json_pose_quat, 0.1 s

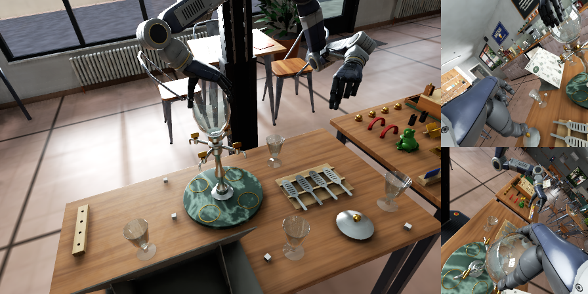R 420 -277 406, 0 0 -100, 0 100 0, 96, tips 15 -12 123, 21 109 123, 4 103 125, -12 102 122, -28 99 105. L 501 96 331, 32 -38 -87, -56 66 -50, 48, tips 15 -4 124, 15 -89 125, 6 -43 74, -10 -40 66, -21 -39 59. Base. Camera 1110 -420 765, -78 18 -61, 30 95 -10
{"right": {"position": [0.420, -0.277, 0.406], "rotation": [0.001, -0.001, -1.000, -0.001], "gripper": 0.096, "thumb": [0.015, -0.012, 0.123], "index": [0.021, 0.109, 0.123], "middle": [0.004, 0.103, 0.125], "ring": [-0.012, 0.102, 0.122], "little": [-0.028, 0.099, 0.105]}, "left": {"position": [0.501, 0.096, 0.331], "rotation": [0.089, -0.330, 0.907, -0.244], "gripper": 0.048, "thumb": [0.015, -0.004, 0.124], "index": [0.015, -0.089, 0.125], "middle": [0.006, -0.043, 0.074], "ring": [-0.010, -0.040, 0.066], "little": [-0.021, -0.039, 0.059]}, "base": [0.000, 0.000, 0.000]}

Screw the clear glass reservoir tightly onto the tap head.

{"right": {"position": [0.420, -0.277, 0.404], "gripper": 0.089, "thumb": [0.013, 0.007, 0.126], "index": [0.020, 0.088, 0.129], "middle": [0.004, 0.093, 0.126], "ring": [-0.011, 0.097, 0.123]}, "left": {"gripper": 0.047, "little": [-0.021, -0.039, 0.060]}}
